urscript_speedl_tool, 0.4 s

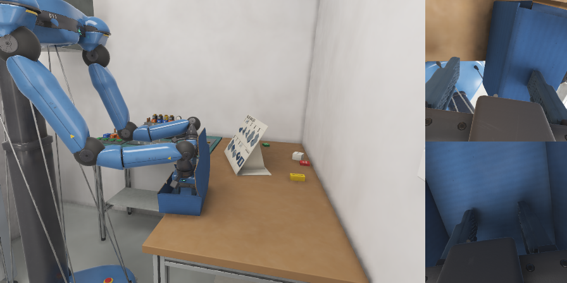R -94 488 954, 0 97 25, 99 4 -15, 56. L -86 422 1131, 2 81 -58, -10 -58 -81, 93. Base. Camera 507, 1 25 97, 100 -3 0

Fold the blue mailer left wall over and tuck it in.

speedl(in_tool([0.000, 0.000, 0.000, 0.00, 0.00, 0.00]), a=5) # right
rq_move(102) # right
speedl(in_tool([-0.001, 0.070, 0.021, -0.02, 0.01, -0.01]), a=5) # left
rq_move(97) # left
set_base([0.000, 0.000, 0.000])
